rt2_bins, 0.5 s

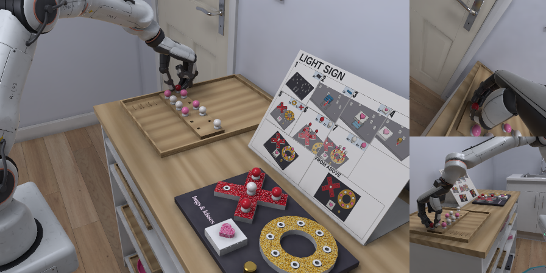R 732 299 47, 0 0 -100, 99 -17 0, 15, tips 22 46 176, 33 83 178, 9 83 178, -14 57 90, -30 56 81. Base. Camera 51 -742 639, 51 67 -54, 79 -61 0

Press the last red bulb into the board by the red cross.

0 127 128 134 128 128 128 255 128 132 127 128 126 128 127 126 127 128 129 123 128 130 124 128 128 128
